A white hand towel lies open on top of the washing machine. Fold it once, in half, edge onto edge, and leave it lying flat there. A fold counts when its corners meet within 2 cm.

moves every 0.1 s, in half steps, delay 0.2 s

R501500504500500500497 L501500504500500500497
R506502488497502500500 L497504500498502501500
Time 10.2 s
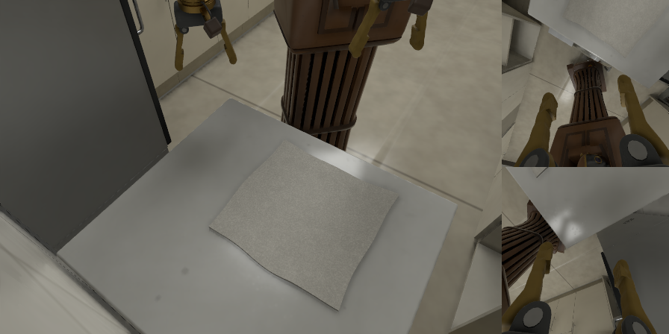C553 R476606403501600500401501484100e516495437 L561586381500600500401500484100e610508437

R516508462494506502492 L493514495494506502490
R530516428488512504500 L489528489487512503500
R543522400484518505493 L486540483482518504494
R553528379478522505500e548558432 L484548477478522505500
R557530369475524504493e550564430 L481552476477524506493
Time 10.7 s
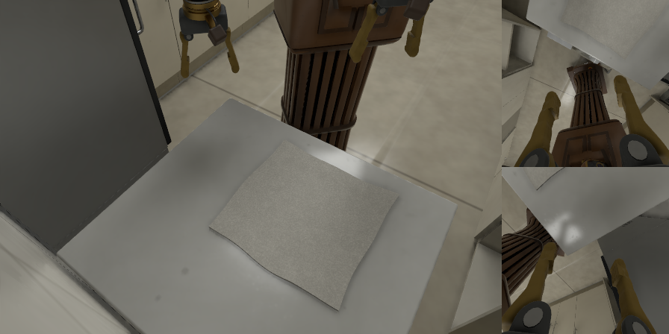C553 R479608396499600497401499488088e518496435 L560589380499600496401499488087e610508437

R560532366475526504500e544566430 L480554475477526506500
R562532365474526505492e534566433 L480556475475528507492
R560532366472528507500e528566435 L482558474475528507500
R560534366471528505500e532574434 L482558474472528507500
R549526390475524504500e528570442 L484546480477524506500e503544462
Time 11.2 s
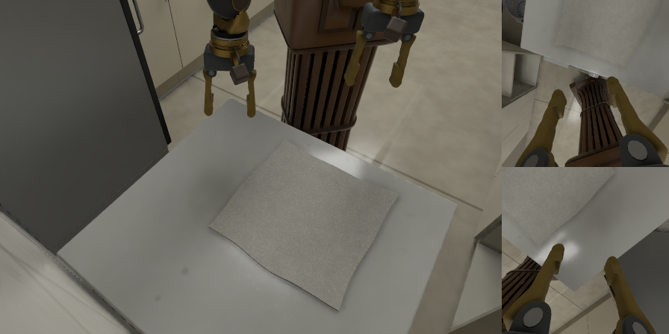C553 R491615367493598481400494507069e526506424 L556601374493598480400495507069e608511435

R532516431 L489528489e519548457
R515506470 Le538552452
Le547554450
R508504478491506502492 L497510500494506502491e544558450
R523516439482516504500e525562457 L491528489485514504500e531558452
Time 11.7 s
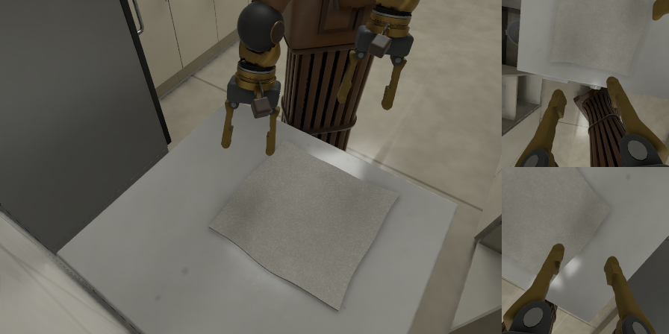C553 R498619353488595472402493518069e529511420 L554607371488595472402494519069e611515431

R532520424481520505500e523570451 L487536487481518505500
R525516442e501554456 L490528490485516504500
R513508472491508502500e481532466
R502500493e466516473
Re462514474
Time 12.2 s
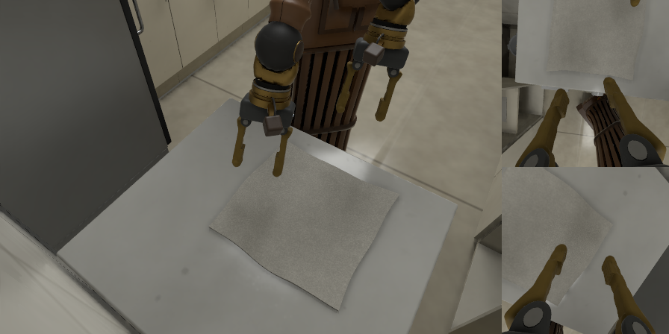C553 R502621343484593466404493527061e531516416 L552612368484592465404493527060e613519427

Re461514477
Re464514477
Re464516477
Re463516476
Re463518476
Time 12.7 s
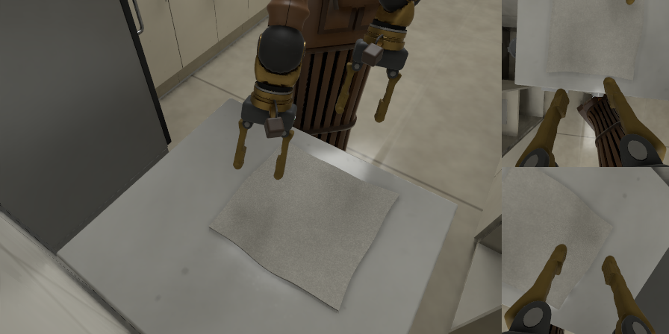C553 R502622342483592465404493528061e522513415 L552612368483592465404493528060e613519427

R500498500498500501490e465520474 L498500504498500501491
R512506470491510502500e500546464 L493516498491508502500
R528518432481520505500e543578451 L487534490481520505500
R533522428481520505500e550584450 L487536490481522505500
R527516451e523566459
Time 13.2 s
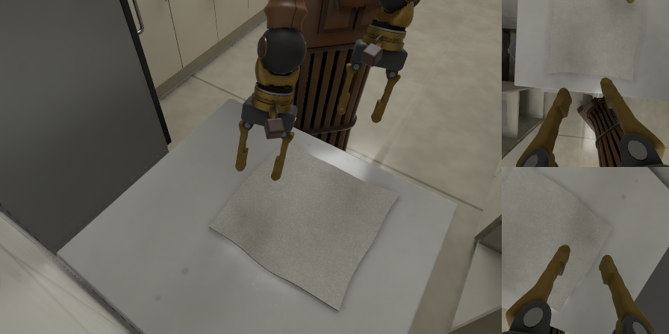C553 R503622340482591463405493530051e517512415 L552613368482591463405494530051e613519427

R514506482493506501500e488540469 L494508502
Re463526473
Re452522474
Re443522473
R501498504e438524473
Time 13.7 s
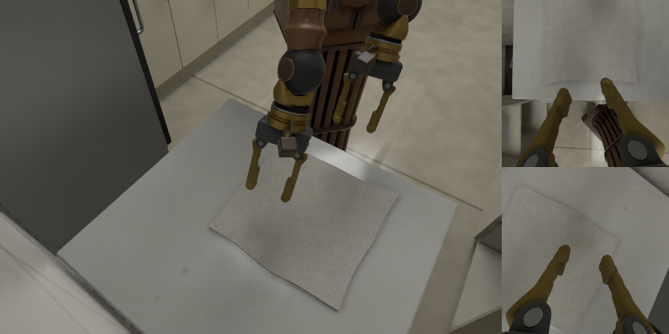C553 R507625332477588459408494538051e520519410 L551617366477588459408494538051e610520427

Re431526473 L499498506
R505500493496502501495e442536469 L498504504496504501495
R517512461485514504500e491564459 L493524498485514504500e498536478
R531522432477524506500 L489542493477524506500e499548470
R538528422472528507500 L489554493474530505500e509564460
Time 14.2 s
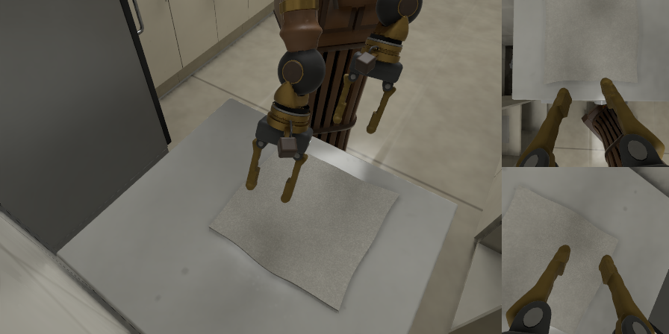C553 R507625331477588458408494539047e513518409 L551618366477588458408494539047e610520427

R535526429472528507500 L491552495475528507500
R530522448477524506500 L490542497479524506500
R523516464481518505500 L493530498482518506500
L496518501487512503500
R508504494
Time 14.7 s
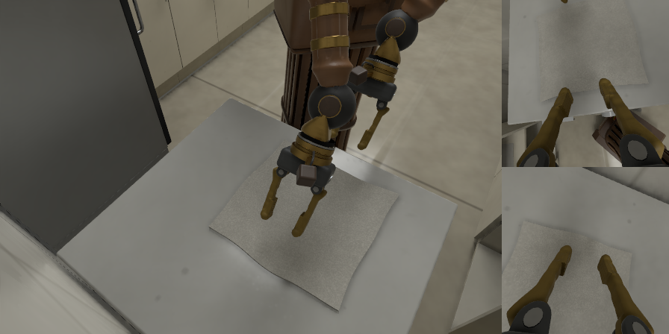C553 R513630317465579450417498556046e524531404 L548627363465579450416498555046e613528422

hold
hold
R502498506
hold
hold
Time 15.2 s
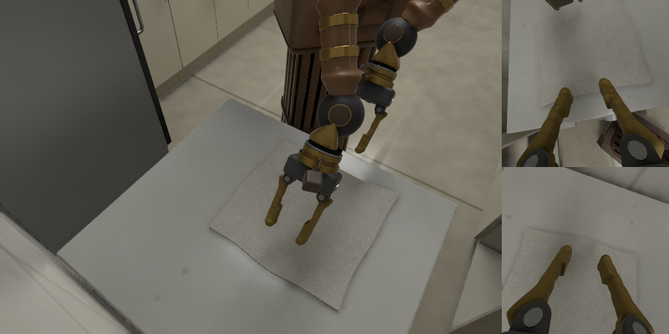C553 R514631315463577448419500558046e527536403 L548628362463576447419500558046e618534419

hold
R502496509 L502502509
hold
hold
hold
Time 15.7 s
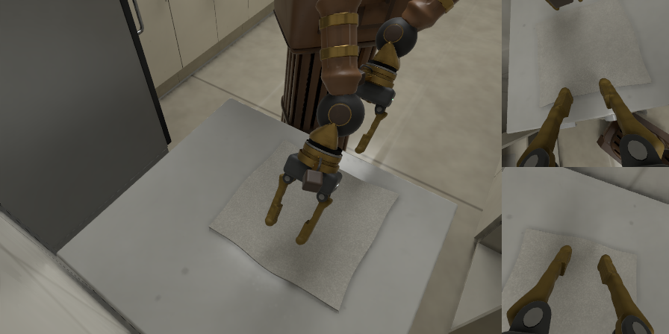C553 R514630315463577448419500558046e528535403 L548628362463576447419500558046e618534419

L503502508
hold
hold
R497508500 L497514500
R491522492e471562469 L489532489502500499500
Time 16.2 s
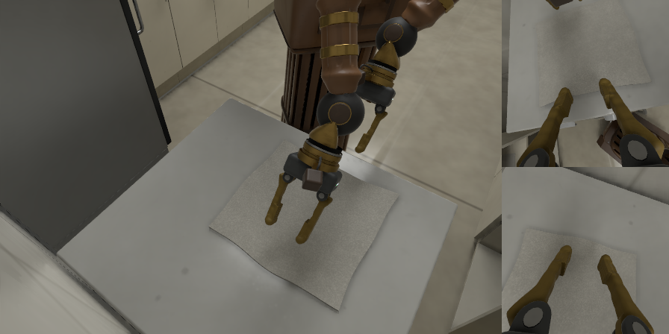C553 R514630315463577448419500558046e528535403 L548628363463576448419500558046e618534419

R485542481498500501500e467584465 L481556476
R481556476e465600462 L476572470502502499500
R482560481e469604464 L480574475
R487554487e473596473 L488564484
R493540495e478582479 L495548494500500500500
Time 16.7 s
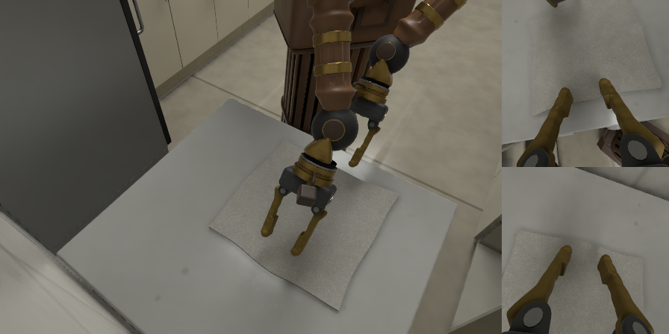C553 R511638311462577448419500559046e525544400 L544638357463577449419500559046e612542416

R498528501e480572480 L498534501
R501516504 L502522506
hold
hold
hold
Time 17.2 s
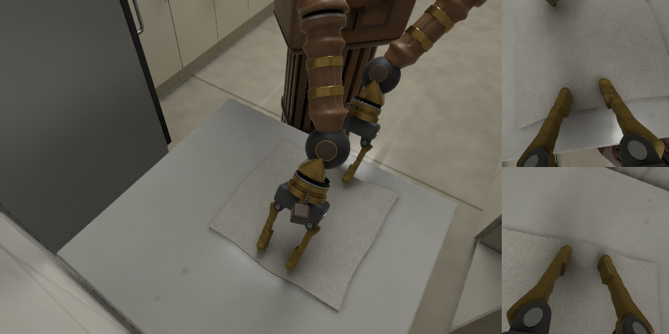C553 R510644309462577448419500559046e524549398 L543644355462577449419500559046e611549415

hold
hold
L503508508
R502504509499500498490 L503508508502500499490
R503504508499500498490 L503508508502500499490
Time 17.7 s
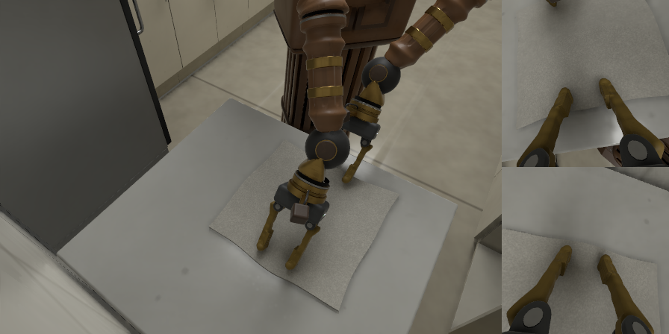C553 R510644309462577448419500559046e524550398 L543644355462577448419500559046e611549415

R503502508500498500490 L503510510502500499490
R505502509500498500490 L503508510502500499490
R505504509500498500490 L503510510502500499490
R503504508498500501490 L505508509502500499490
R503502508500500500490 L505510509500500500490
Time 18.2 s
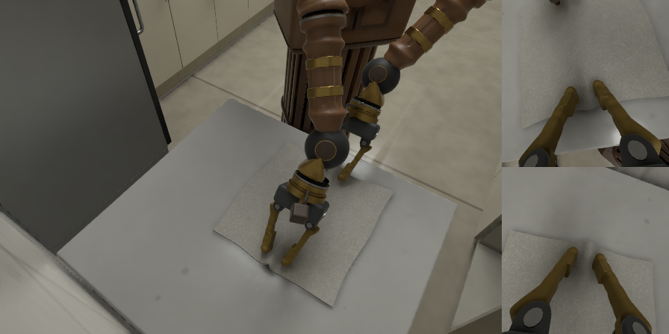C553 R510644309462577448419500559026e524550398 L543644355462577449419500559024e611549415

R503502508500498500492 L505508509500500500492
R503502508500498500492 L505510509502498499494
hold
R503502508500498500495
L506510511502500499500
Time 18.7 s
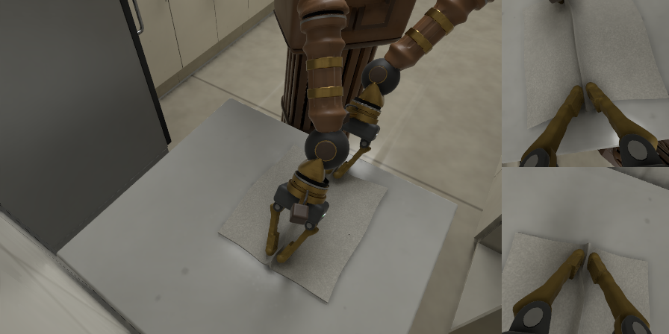C553 R510644309462576448419500559007e524550398 L543645355462577448419500559005e612550415

hold
R503502508
hold
hold
hold
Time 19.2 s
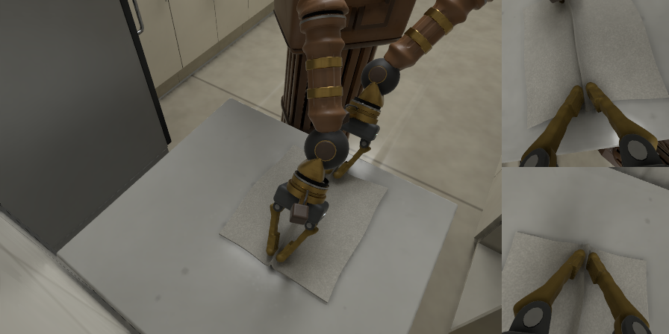C553 R510644309462577448419500558004e524550398 L543645355462577448419500559005e611550415

hold
R503504508 L505512509
hold
R503502508
L506510511
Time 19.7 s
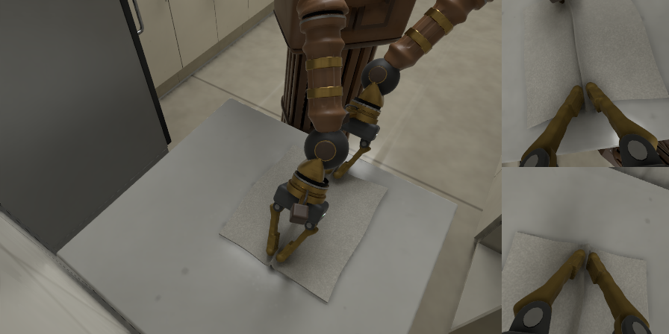C553 R510644309462577448419500558004e524550398 L543645355462577448419500559005e611550415

hold
hold
L505512509
hold
R503504508
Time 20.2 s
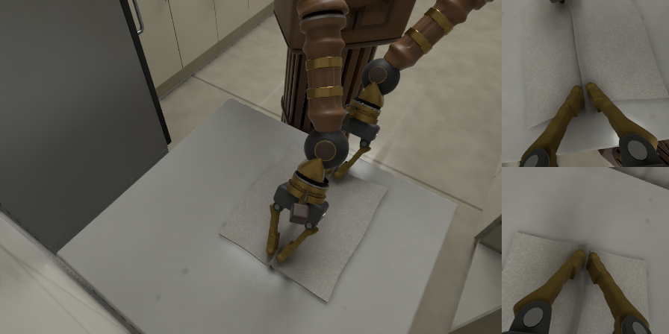C553 R510644309463577448419500558004e524550398 L543645355462577448419500559005e611550415

L506510511
hold
R503502508
hold
L505512509
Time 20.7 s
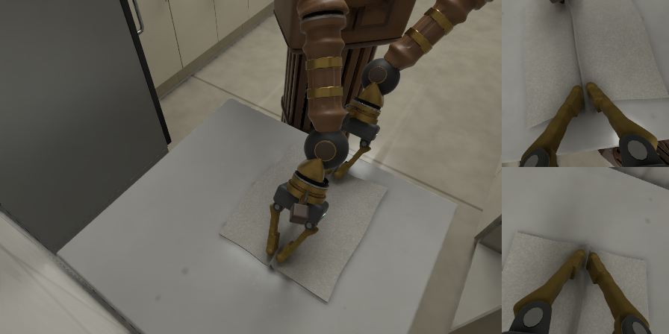C553 R510644309462577448419500558004e524550398 L543645355462577448419500559005e611550415

hold
hold
hold
R503504508 L506510511
hold
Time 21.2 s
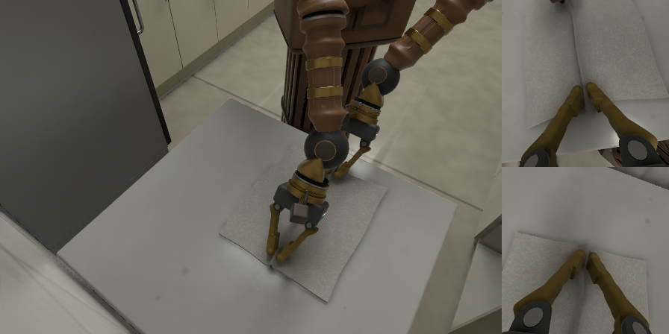C553 R510644309462577448419500558004e524550398 L543645355462577448419500559005e611550415

hold
R503502508
L505512509
hold
hold
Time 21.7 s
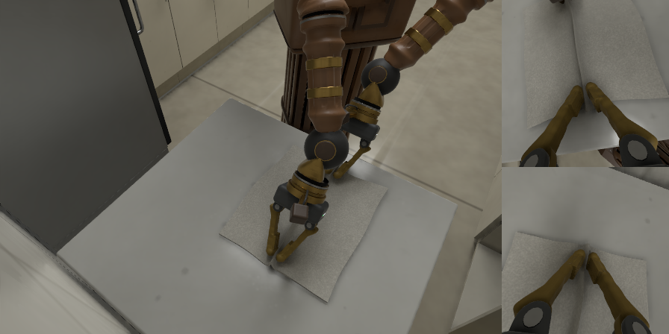C553 R510644309462577448419500558004e524550398 L543645355462577448419500559005e611550415

hold
R503504508
L506510511
hold
R503502508
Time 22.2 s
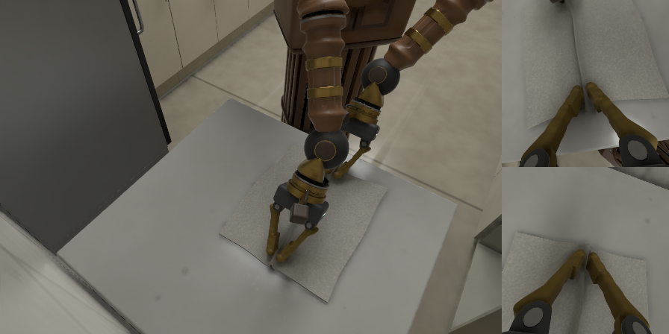C553 R510644309462577448419500558004e524550398 L543645355462577448419500559005e611550415

hold
L505512509
hold
R503504508
hold
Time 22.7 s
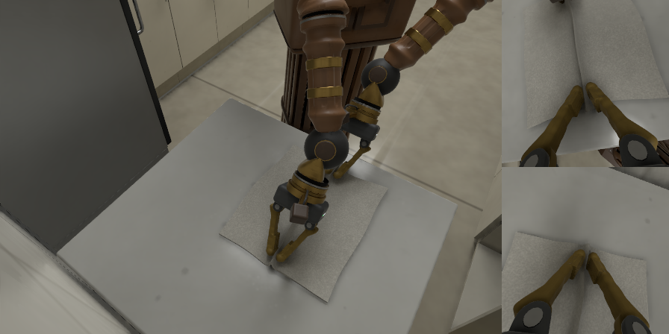C553 R510644309462577448419500558004e524550398 L543645355462577448419500559005e611550415

hold
R500490510500500500500 L503498513
R496472514500502500500 L497480515e491496502
R485450520 L489456521e492478506
R475428527498504501500 L483434526499502498500e490462510
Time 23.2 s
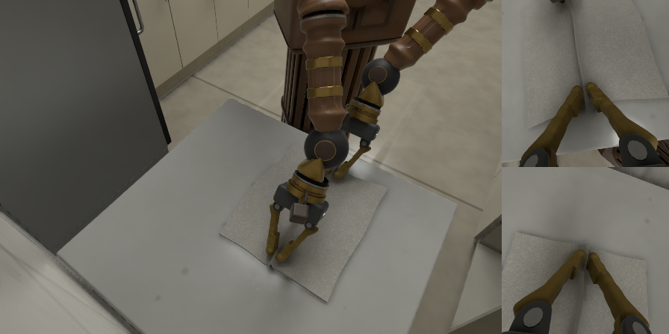C553 R510644310462577448419500558004e524550398 L543645355462577448419500559005e611550415

R463414537498504501500 L472420535499504498500e490456513
R452410546500506500500 L462414543500506500500e487452516
R442412556500506500500 L453416550502508499500e481454518
R434420562500506500500 L445420556500508500500e481464515
R429426569500508500500 L440428563500508500500e483478511
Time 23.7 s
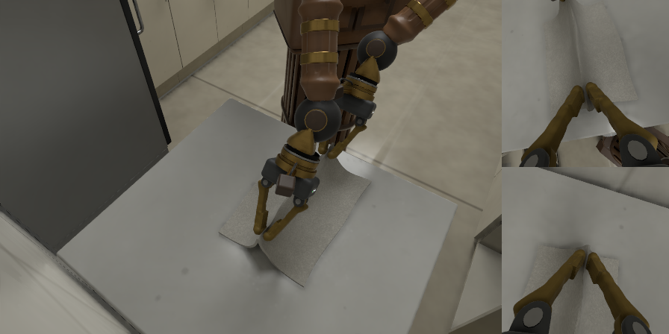C553 R502628316461576449421500561004e522532403 L537629360461577449421500561005e611539418

R426434574500508500500 L438436564500508500500e482484509
R425442577500510500500 L438442567500510500500
R424448581501510502500 L438448567500510500500
R426456581500510500500 L440456570500510500500e482502504
R434464578501508502500 L445462566500508500500e489514496
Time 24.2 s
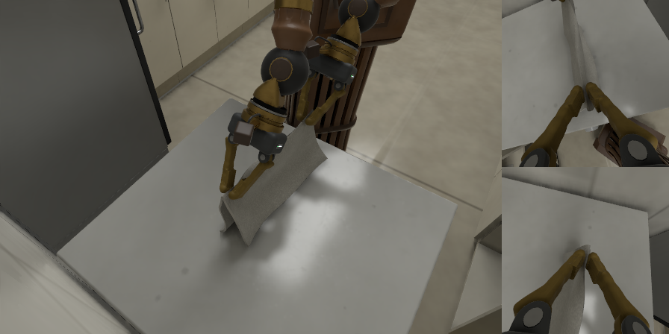C553 R488616327458577451424501565004e521519410 L525617370458577451424500565005e608532421

R444474567500506500500 L455470556500508500500e494520492
R458480556501506502500 L465478546e497524490
R471490538 L478486530e501524489
L488492520
hold
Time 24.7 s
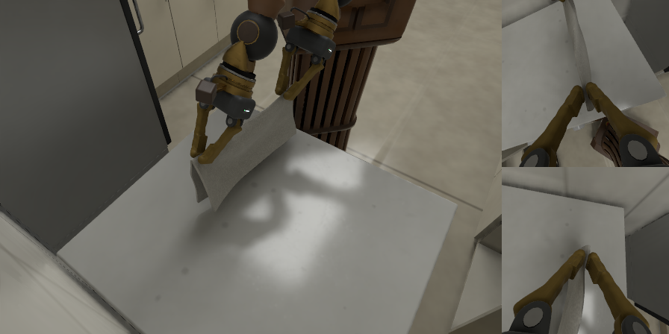C553 R477609340456577453428501569004e522511417 L516610381456577453427500569005e604530423

hold
hold
L501500504
hold
hold
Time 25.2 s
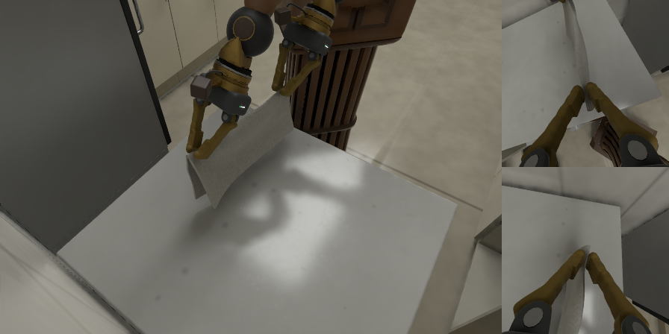C553 R475609341455577454428500570004e522510418 L514610382456577454428500569005e603531422

R502502506
hold
hold
hold
R511508494498498501500 L512506496
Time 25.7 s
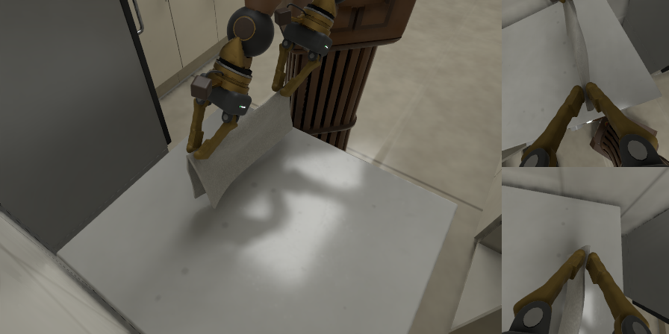C553 R475609341455577454429500570004e522510418 L515610382456577454428500569005e604531422

R522516480 L525514483500502500500
R540534463 L542532467
R551552452 L554550455
R561568445 L562568446
R568580441e485596430 L567580442
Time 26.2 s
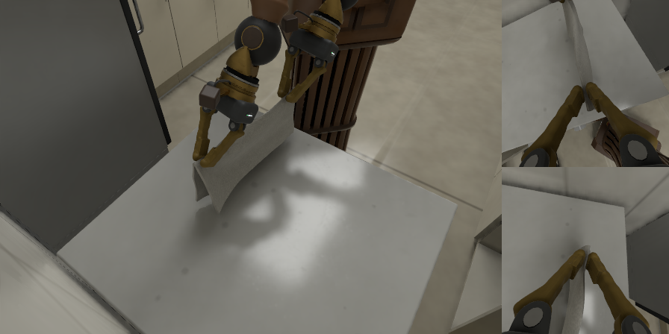C553 R479612337455576454428500570004e523513416 L518612378455577454428500570005e606532421

R570586440 L571586441
R570588440 L569590443e540582471
R565586444 L568588447e534580476
R562578449 L564584452e528576481
R553566458 L554570462e519566485
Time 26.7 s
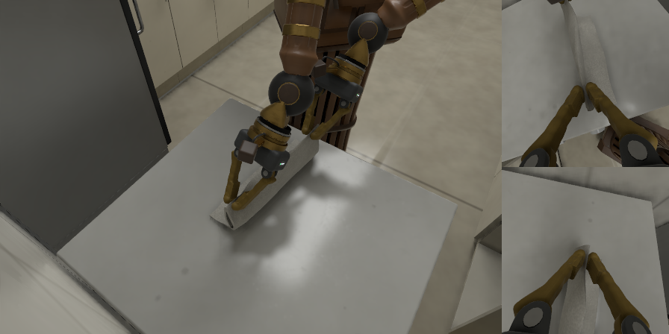C553 R492628325455576454428500570004e524527406 L531628366455577454428500570005e614542416

R545554467 L545558470502500499500
R534538478 L534542481
R526526485499496498518 L524530489502500499517
R520514490 L521518494
R520506490500498500525 L522510495500500500522
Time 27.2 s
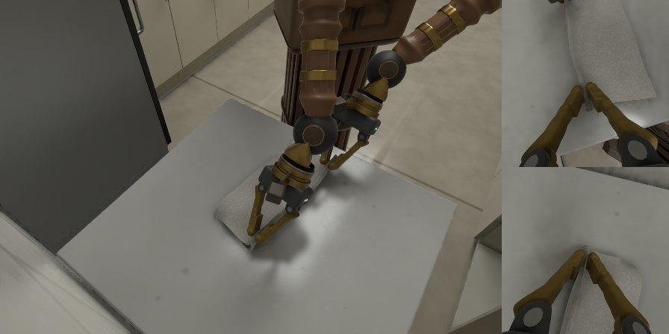C553 R501640316455576454428500570004e524542400 L540640357455577455428499570005e620553413

R522500485 L525504496
R525498480 L532504495
R527500476 L539504495
R527502476 L539508495
R522508483 L533512500502500499500
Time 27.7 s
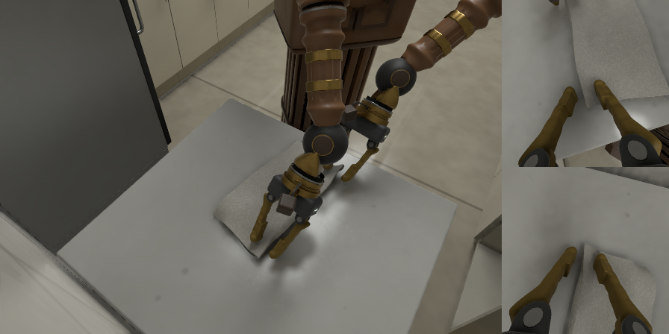C553 R505641312455576454428500569030e524547398 L545642353455577454429499570030e621554413

R515512490 L525518506
L513516513
R504506505
L504508518
hold
